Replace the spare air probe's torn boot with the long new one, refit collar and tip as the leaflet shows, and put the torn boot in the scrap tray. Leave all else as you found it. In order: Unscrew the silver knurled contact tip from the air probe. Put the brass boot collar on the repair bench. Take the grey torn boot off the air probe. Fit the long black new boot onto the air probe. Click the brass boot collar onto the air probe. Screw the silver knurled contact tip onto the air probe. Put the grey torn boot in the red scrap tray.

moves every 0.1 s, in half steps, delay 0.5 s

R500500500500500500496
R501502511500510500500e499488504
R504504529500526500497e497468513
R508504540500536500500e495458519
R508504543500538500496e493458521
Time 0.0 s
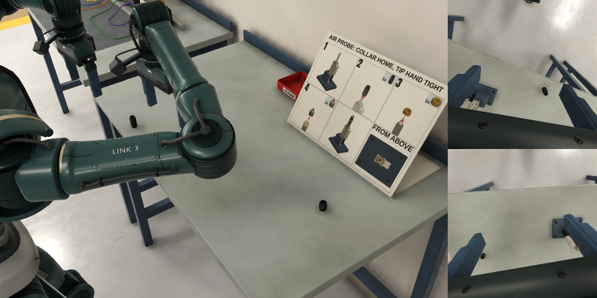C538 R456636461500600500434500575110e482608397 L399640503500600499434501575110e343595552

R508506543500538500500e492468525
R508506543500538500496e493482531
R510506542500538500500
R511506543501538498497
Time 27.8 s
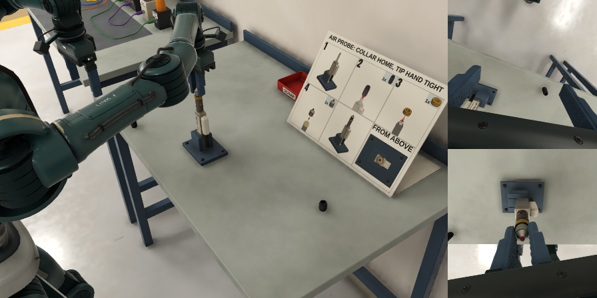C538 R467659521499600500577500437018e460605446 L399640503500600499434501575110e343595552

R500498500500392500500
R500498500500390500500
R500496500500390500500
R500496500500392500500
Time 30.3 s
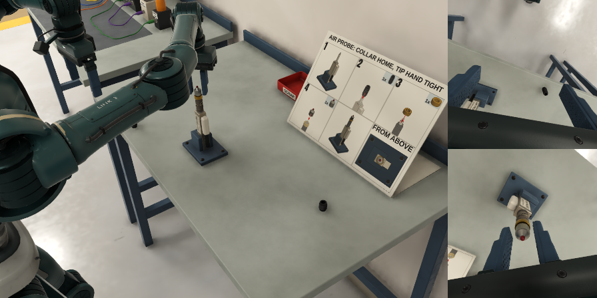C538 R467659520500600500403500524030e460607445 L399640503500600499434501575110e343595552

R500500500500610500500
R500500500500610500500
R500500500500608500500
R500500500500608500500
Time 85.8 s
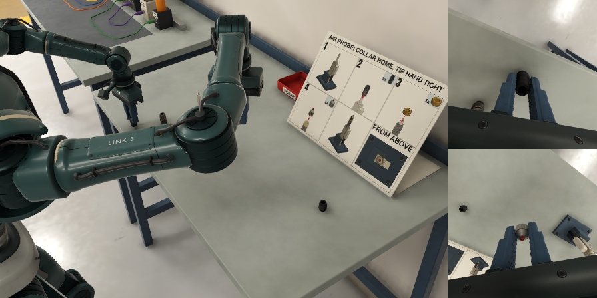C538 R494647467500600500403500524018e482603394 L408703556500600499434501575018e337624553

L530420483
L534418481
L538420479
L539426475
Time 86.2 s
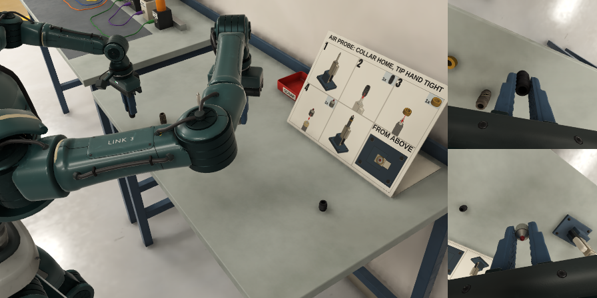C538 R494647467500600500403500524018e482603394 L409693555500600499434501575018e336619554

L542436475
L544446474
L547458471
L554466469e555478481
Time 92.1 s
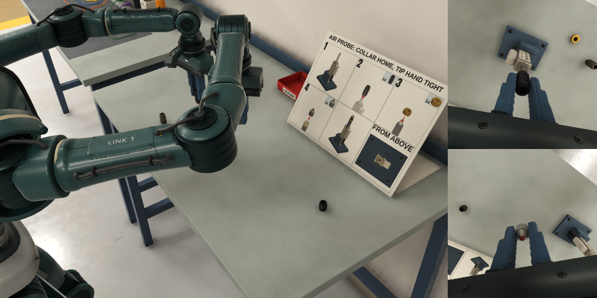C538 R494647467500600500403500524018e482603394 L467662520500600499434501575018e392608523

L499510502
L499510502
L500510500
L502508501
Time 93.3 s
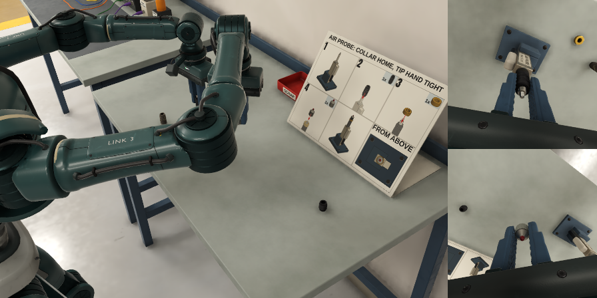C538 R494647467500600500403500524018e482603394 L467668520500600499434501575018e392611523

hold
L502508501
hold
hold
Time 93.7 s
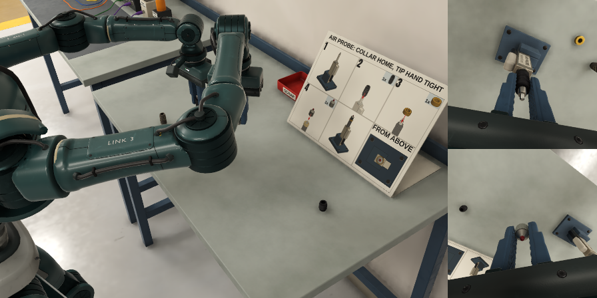C538 R494647467500600500403500524018e482603394 L467669520500600499434501575018e392611523

L502506501
L502504501500500500518
L502502501
L500502500
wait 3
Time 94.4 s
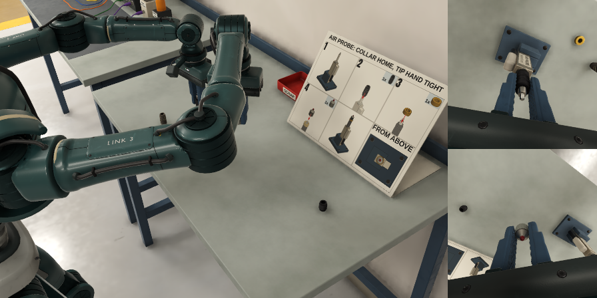C538 R493647467500600500403500524018e482603394 L467669520500600499434501575018e392611523

L500488500
L500474500
L500460500
L500454500
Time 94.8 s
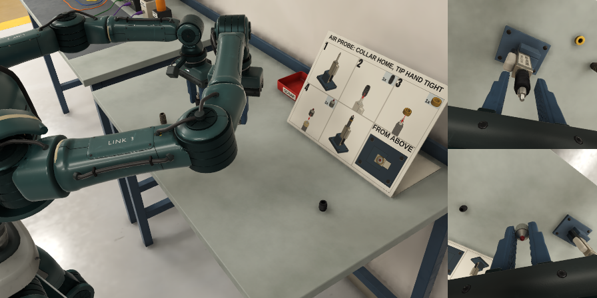C538 R494647467500600500403500524018e482603394 L467669520500600499434501575036e392612523

L500456500e500468497
L497464500e497476500
L491474505e492486509
L483486512
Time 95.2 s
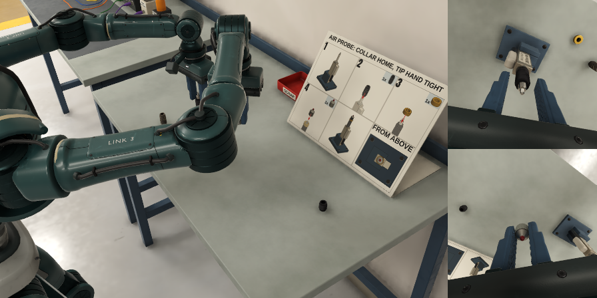C538 R494647467500600500403500524018e482603394 L467665521500600499434501575036e392610523

L472492518
L461494522
L456496526
L456498526
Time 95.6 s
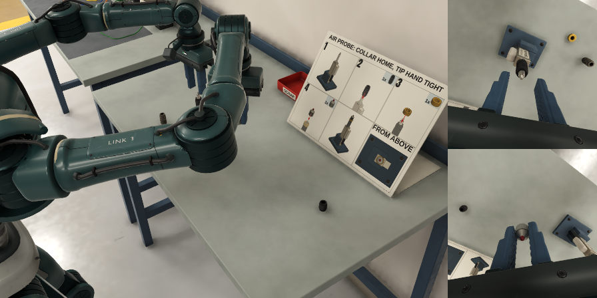C538 R494647467500600500403500524018e482603394 L466656520500600499434501575036e392605523

L452506523
L451518522
L448532522e451508537
L445542522
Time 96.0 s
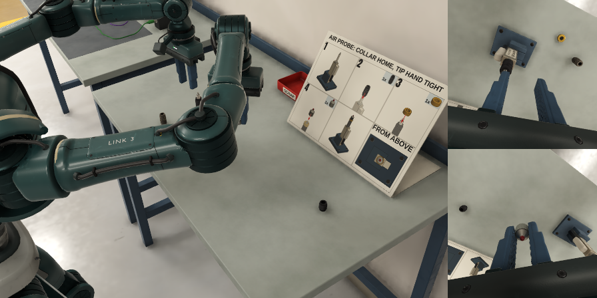C538 R494647467500600500403500524018e482603394 L459655525500600499434501575036e386604530

L447550521
L449556518
L460558514
L471558510
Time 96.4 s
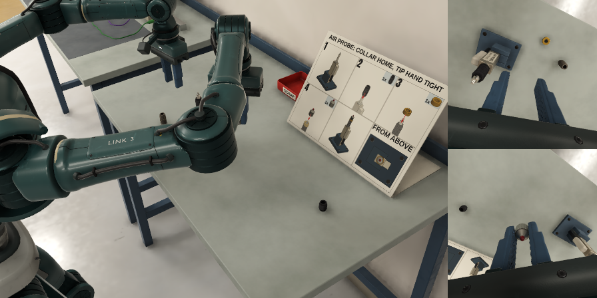C538 R494647467500600500403500524018e482603394 L449657530500600499434501575036e376605539

L482564506
L490572502
L494582501e503532497
L494586501
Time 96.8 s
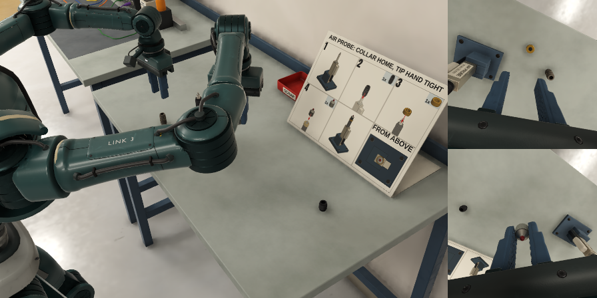C538 R494647467500600500403500524018e482603394 L437668534500600499434501575036e365609546

L496582502
L496574502
L497556500
L498538499
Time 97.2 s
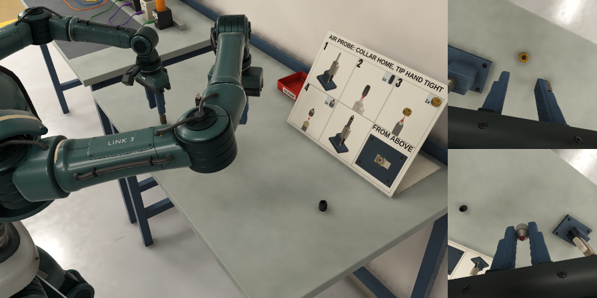C538 R494647467500600500403500524018e482603394 L434683535500600499434501575036e361616548

L498520499
hold
hold
hold
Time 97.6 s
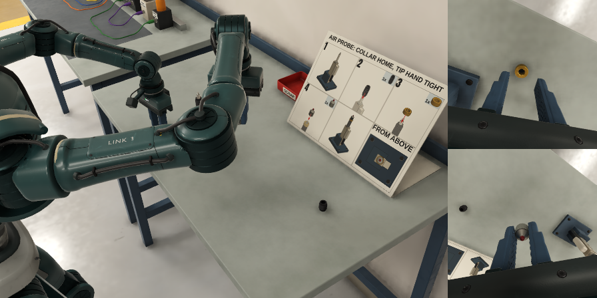C538 R494647467500600500403500524018e482603394 L433701535500600499434501575036e362624547

L500504500
L500510500500500500497
L500514500
L502516501
L502516501
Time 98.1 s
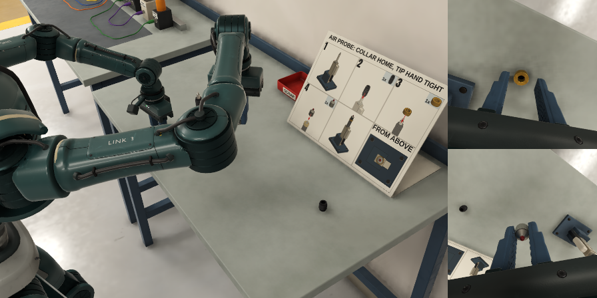C538 R494647467500600500403500524018e482603394 L433704535500600499434501575036e362627546

L500512500
L500506500
hold
hold
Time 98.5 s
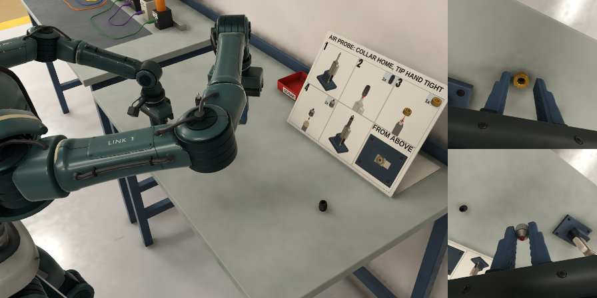C538 R494647467500600500403500524018e482603394 L433707535500600499434501575033e362628546

L501500498500500500467
hold
hold
hold
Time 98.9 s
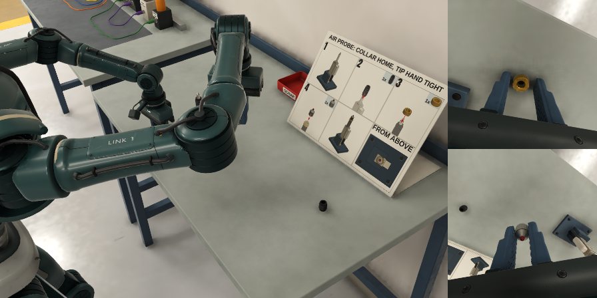C538 R494647467500600500403500524018e482603394 L433709535500600499434501575033e363629545

hold
hold
L498490499
L498480499
L500468500e498480506
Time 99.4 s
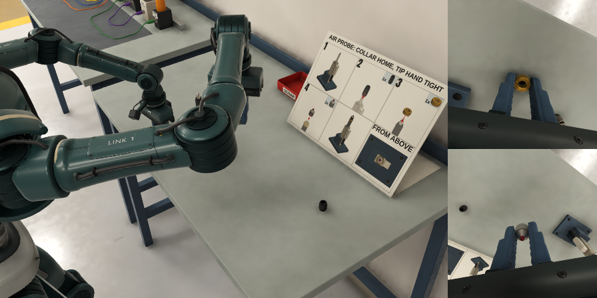C538 R494647467500600500403500524018e482603394 L433709535500600499434501575021e363629545

L499458502e492472509
L500446500e495470509
L503436500e496468507
L504424498
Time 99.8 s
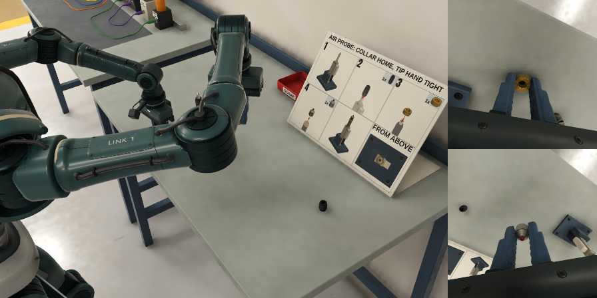C538 R494647467500600500403500524018e482603394 L433707535500600499434501575020e363629545

L505416497
L510410498
L511410496
L512418495e508458499
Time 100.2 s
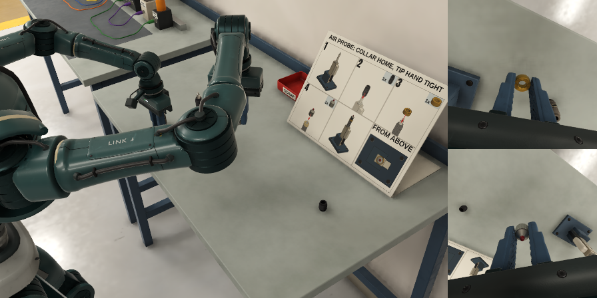C538 R494647467500600500403500524018e482603394 L433697535500600499434501575020e362624547

Re500498500 L515428494e512460495
L527438489
L542446480
L560450472
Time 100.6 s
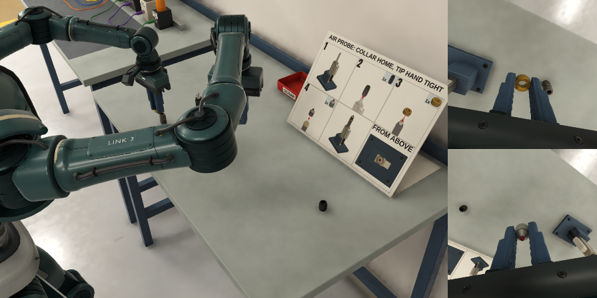C538 R494647467500600500403500524018e482603394 L434678535500600499434501575020e361616548

L575454466
L575466466
L571478468
L561494473
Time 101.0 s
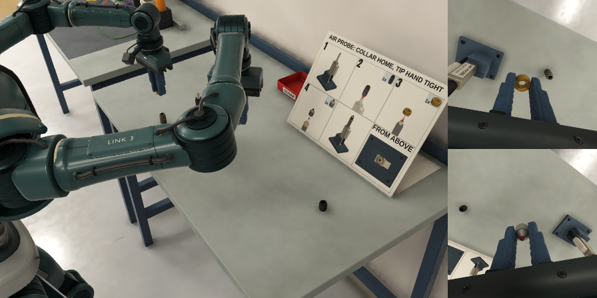C538 R493647467500600500403500524018e482602394 L439663532500600499434501575020e365608546

L553504476
L541512482
L529514487
L515514494
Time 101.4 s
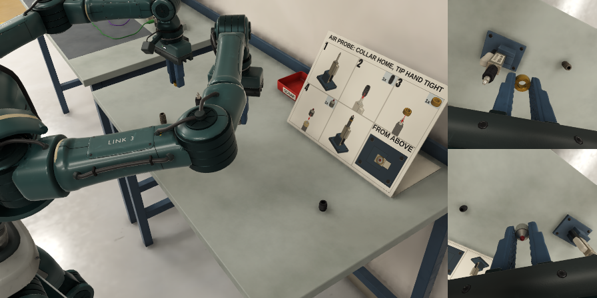C538 R494647467500600500403500524018e482602394 L455655525499600499434501575020e379604536

L504512498
L500508500
hold
hold
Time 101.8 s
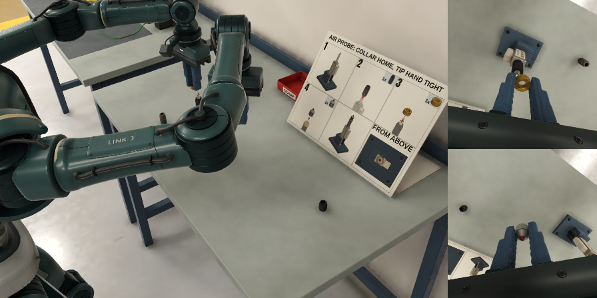C538 R494647467500600500403500524018e482602394 L465656521500600499434501575020e390605525

hold
L499502502
L499506502
L500508500
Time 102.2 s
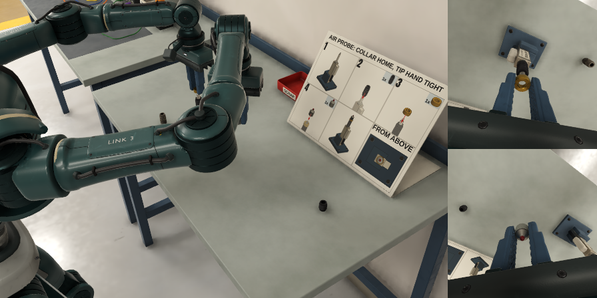C538 R494647467500600500403500524018e482602394 L466658520500600499434501575020e392606523

L500506500
L500506500
L500506500
L502506501
L500506500
hold
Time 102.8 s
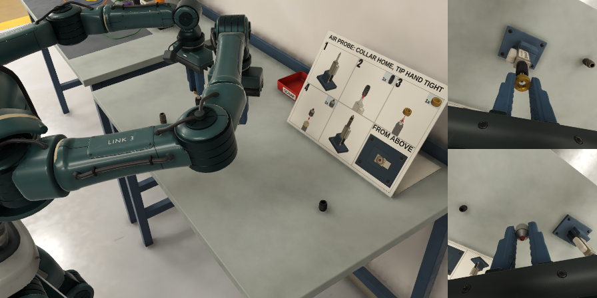C538 R494647467500600500403500524018e482602394 L466659520500600499434501575020e392607523

L500504500
L500504500
L500504500
L500504500
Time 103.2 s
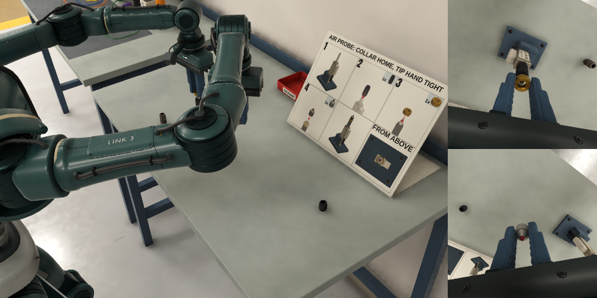C538 R494647467500600500403500524018e482602394 L466660520500600499434501575020e392607523

L500504500
L500506500e497494500
L500506500
L500502500
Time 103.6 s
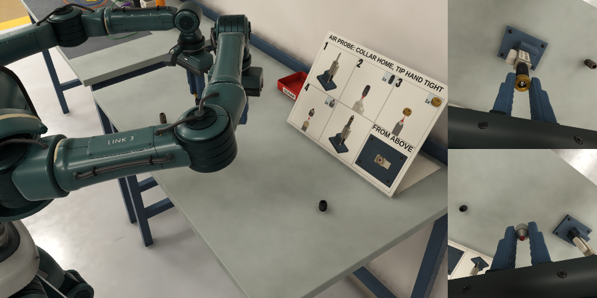C538 R494647467500600500403500524018e482602394 L466661520500600499434501575020e392608523

L500502500
L500504500
hold
L500504500
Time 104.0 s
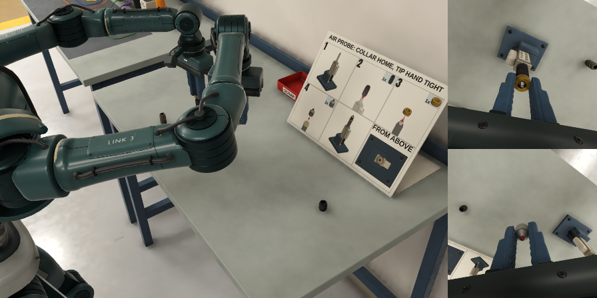C538 R494647467500600500403500524018e482603394 L466662520500600499434501575020e392608523

hold
hold
L502506501
L502508501
L502510501
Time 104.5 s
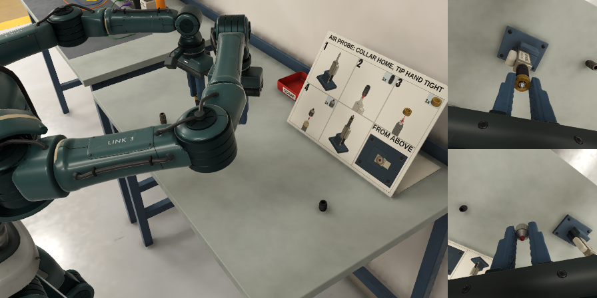C538 R494647467500600500403500524018e482603394 L466663520500600499434501575020e392608523

L502512501
L502514501
L502516501
L502518501
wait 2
L500514503
L500510503
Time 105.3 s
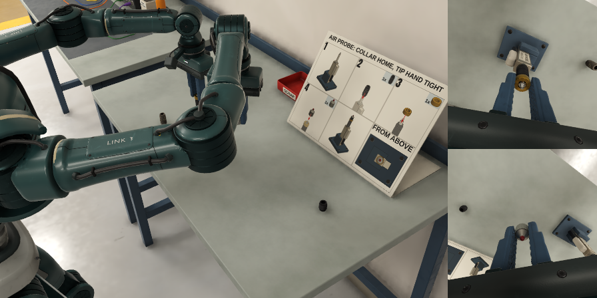C538 R493647467500600500403500524018e482603394 L466663520500600499434501575020e392608523

L500508503
L502504501
L502502501
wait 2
L500500503
hold
L500498503
hold
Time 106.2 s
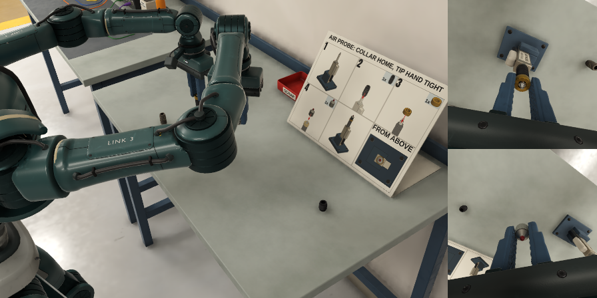C538 R494647467500600500403500524018e482603394 L466663520500600499434501575020e392608523

hold
hold
hold
L499496502
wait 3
L500498500
L500500500500500500516
hold
hold
L500502500
hold
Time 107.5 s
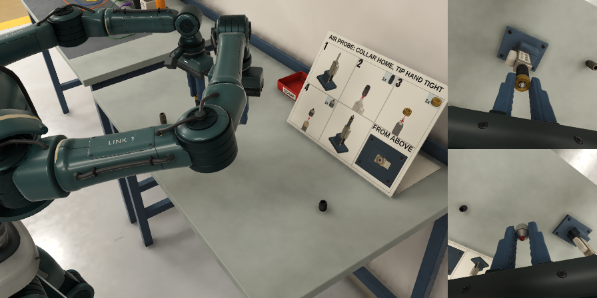C538 R494647467500600500403500524018e482603394 L466663520500600499434501575020e392608524

hold
hold
L500486500
L500472500
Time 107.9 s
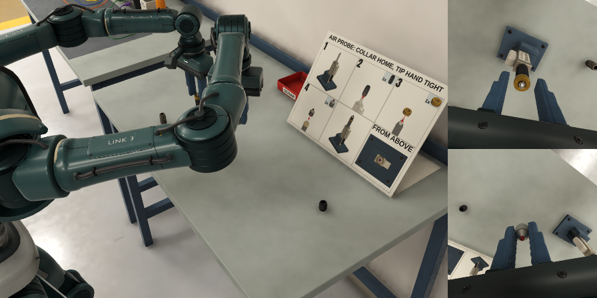C538 R494647467500600500403500524018e482603394 L466663520500600499434501575036e392608523

L500466500
L499468502
L495478506
L489488514
L477494525
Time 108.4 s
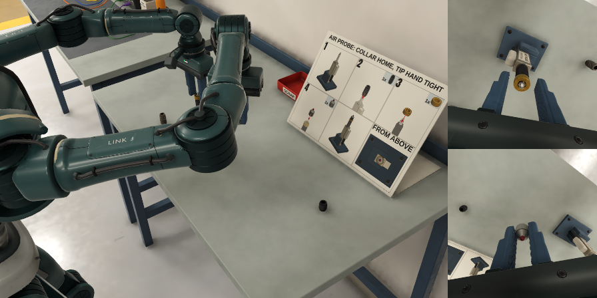C538 R494647467500600500403500524018e482603394 L466662520500600499434501575036e392607523

L469496534
L464498540
L461500541e460494539
L456510547
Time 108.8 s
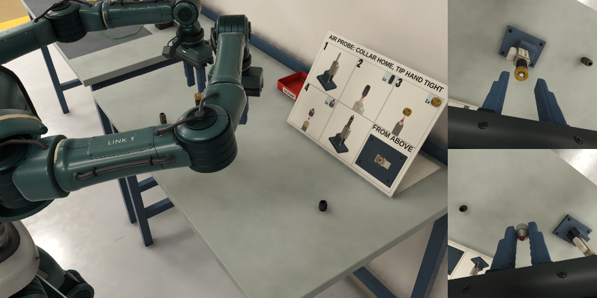C538 R494647467500600500403500524018e482603394 L466656521500600499434501575036e392604524

L451520553
L445534561
L441542565
L441552565
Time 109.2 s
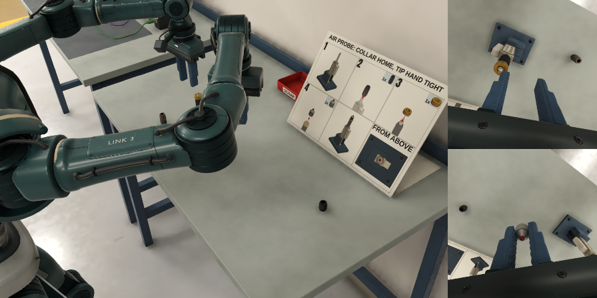C538 R494647467500600500403500524018e482603394 L460654528500600499434501575036e385604531

L442556561e445522532
L454558550e455516523
L468554536e470520514
L479554522
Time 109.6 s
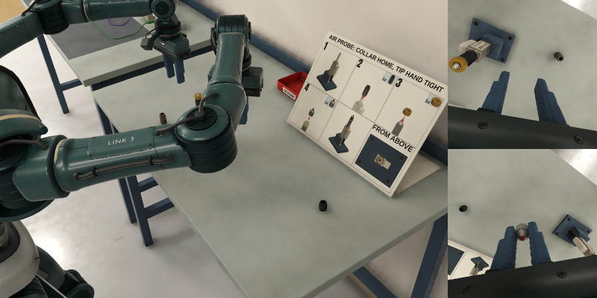C538 R494647467500600500403500524018e482603394 L449659539500600499434501575036e374606540

L484556513
L490558510
L491562508
L494558508
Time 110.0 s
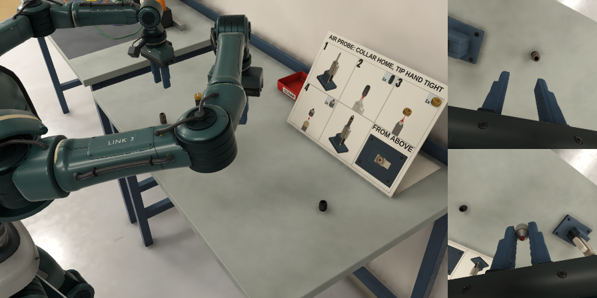C538 R494647467500600500403500524018e482603394 L437671552500600499434501575036e363611547

L496552507
L499538504
L499524502
L499510502
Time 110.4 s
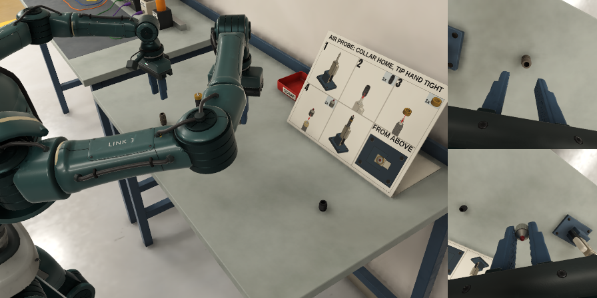C538 R494647467500600500403500524018e482603394 L433683556500600499434501575036e360617549

L500504500
hold
hold
R495500509
